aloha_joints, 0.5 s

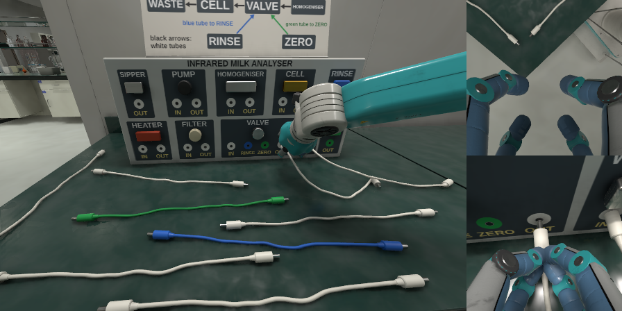R joints 68 41 -82 87 -158 61 45, 638 -193 61, 77 -7 -64, -51 -67 -54, 0, tips 0 -6 123, 7 0 124, 0 8 123, -10 0 123. L joints 95 87 -60 125 -61 100 -26, 330 299 340, 0 0 -100, 0 -100 0, 40, tips 0 27 123, 27 0 123, 0 -27 123, -27 0 123. Torso joints 428. Base. Head -5 26. Camera 169 -7 272, 90 -7 -44, -8 -100 0
[1.653, 1.513, -1.056, 2.181, -1.059, 1.748, -0.461, 0.32, 0.000, 0.027, 0.123, 0.027, 0.000, 0.123, 0.000, -0.027, 0.123, -0.027, 0.000, 0.123, 1.186, 0.711, -1.435, 1.525, -2.751, 1.065, 0.788, 0.00, 0.000, -0.006, 0.123, 0.007, 0.000, 0.124, 0.000, 0.008, 0.123, -0.010, 0.000, 0.123, 0.428, 0.000, 0.000, 0.000, -0.079, 0.451]

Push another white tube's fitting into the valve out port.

[1.653, 1.513, -1.056, 2.181, -1.059, 1.748, -0.461, 0.32, 0.000, 0.027, 0.123, 0.027, 0.000, 0.123, 0.000, -0.027, 0.123, -0.027, 0.000, 0.123, 1.190, 0.701, -1.433, 1.500, -2.746, 1.053, 0.778, 0.00, 0.000, 0.001, 0.120, -0.005, 0.000, 0.118, 0.000, 0.000, 0.118, -0.002, 0.000, 0.119, 0.428, 0.000, 0.000, 0.000, -0.081, 0.450]
